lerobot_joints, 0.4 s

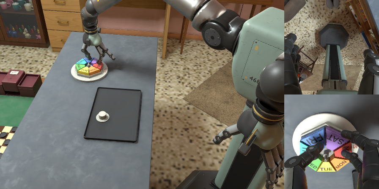R joints -10 113 -59 67 -27 44 -40, 203 -824 61, 0 3 -100, -55 83 2, 110, tips 0 -25 145, 23 26 146, 0 103 128, -23 26 146. L joints 133 24 -100 117 -79 39 -86, 406 63 315, 0 0 -100, 0 -100 0, 126, tips 0 76 145, 23 -74 147, 0 -74 147, -23 -74 147. Torso joints 755. Base. Camera 852 140 836, -54 -51 -67, -71 70 4
{"right_j1.pos": -9.5, "right_j2.pos": 112.6, "right_j3.pos": -58.8, "right_j4.pos": 67.4, "right_j5.pos": -26.7, "right_j6.pos": 44.4, "right_j7.pos": -40.4, "right_grip.pos": 87, "right_thumb_x.pos": 0.0, "right_thumb_y.pos": -24.9, "right_thumb_z.pos": 144.7, "right_index_x.pos": 23.0, "right_index_y.pos": 26.2, "right_index_z.pos": 146.5, "right_middle_x.pos": 0.0, "right_middle_y.pos": 103.0, "right_middle_z.pos": 128.3, "right_ring_x.pos": -23.0, "right_ring_y.pos": 26.5, "right_ring_z.pos": 146.2, "left_j1.pos": 133.2, "left_j2.pos": 23.8, "left_j3.pos": -99.7, "left_j4.pos": 117.2, "left_j5.pos": -78.7, "left_j6.pos": 38.7, "left_j7.pos": -86.0, "left_grip.pos": 100, "left_thumb_x.pos": 0.0, "left_thumb_y.pos": 75.7, "left_thumb_z.pos": 144.9, "left_index_x.pos": 23.0, "left_index_y.pos": -74.1, "left_index_z.pos": 146.5, "left_middle_x.pos": 0.0, "left_middle_y.pos": -74.1, "left_middle_z.pos": 146.5, "left_ring_x.pos": -23.0, "left_ring_y.pos": -74.1, "left_ring_z.pos": 146.5, "t1.pos": 755.5, "forward.pos": 0.0, "left.pos": 0.0, "turn_left.pos": 0.0}

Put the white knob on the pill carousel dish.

{"right_j1.pos": -8.2, "right_j2.pos": 114.9, "right_j3.pos": -60.0, "right_j4.pos": 68.4, "right_j5.pos": -27.0, "right_j6.pos": 45.8, "right_j7.pos": -40.4, "right_grip.pos": 87, "right_thumb_x.pos": 0.0, "right_thumb_y.pos": -24.6, "right_thumb_z.pos": 144.7, "right_index_x.pos": 23.0, "right_index_y.pos": 26.0, "right_index_z.pos": 146.6, "right_middle_x.pos": 0.0, "right_middle_y.pos": 103.1, "right_middle_z.pos": 128.2, "right_ring_x.pos": -23.0, "right_ring_y.pos": 26.3, "right_ring_z.pos": 146.3, "left_j1.pos": 133.2, "left_j2.pos": 23.7, "left_j3.pos": -99.7, "left_j4.pos": 117.2, "left_j5.pos": -78.7, "left_j6.pos": 38.7, "left_j7.pos": -86.0, "left_grip.pos": 100, "left_thumb_x.pos": 0.0, "left_thumb_y.pos": 75.7, "left_thumb_z.pos": 144.9, "left_index_x.pos": 23.0, "left_index_y.pos": -74.1, "left_index_z.pos": 146.5, "left_middle_x.pos": 0.0, "left_middle_y.pos": -74.1, "left_middle_z.pos": 146.5, "left_ring_x.pos": -23.0, "left_ring_y.pos": -74.1, "left_ring_z.pos": 146.5, "t1.pos": 755.4, "forward.pos": 0.0, "left.pos": 0.0, "turn_left.pos": 0.0}
